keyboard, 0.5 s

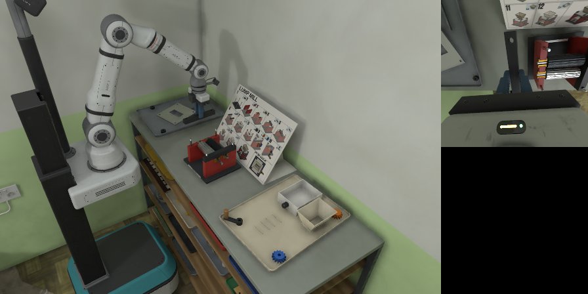R -100 830 1372, -2 100 2, 56 3 -83, 20. Base. Camera 1018, 0 60 80, 100 0 0

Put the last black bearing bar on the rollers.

> d18 f12 s77 k1 q1 x20
